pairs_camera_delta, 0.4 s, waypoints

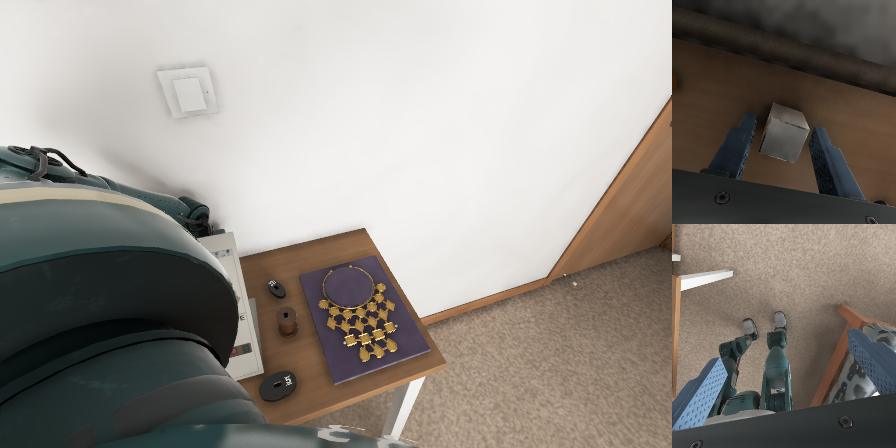R 410 148 147, 0 74 67, 74 45 -50, 110. L -315 117 825, -6 66 75, 94 -22 27, 48. Base. Head 42 42. Camera 671, 0 -74 -67

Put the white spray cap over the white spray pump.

L: position x=+0 y=+0 z=+0 grip=-48 | base forward=+0 left=+0 turn_left=+0.0 | head pan=-0.1 tilt=+0.0
